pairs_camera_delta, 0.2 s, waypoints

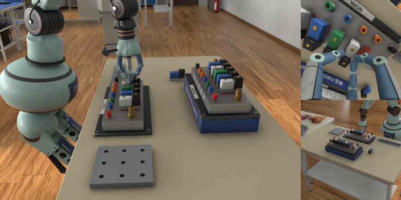R -73 -81 1014, 6 92 39, -5 -39 92, 20, tips 0 -25 146, 7 13 141, -8 13 141. Base. Camera 1294, -2 -90 -44

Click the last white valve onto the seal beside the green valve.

position x=+10 y=-23 z=+0 rotation rx=-0.1 ry=+0.3 rz=+0.3 grip=-1 thumb thumb_x=+0 thumb_y=+0 thumb_z=+0 index index_x=+3 index_y=+0 index_z=+1 middle middle_x=-3 middle_y=+0 middle_z=+1 | base forward=+0 left=+0 turn_left=+0.0
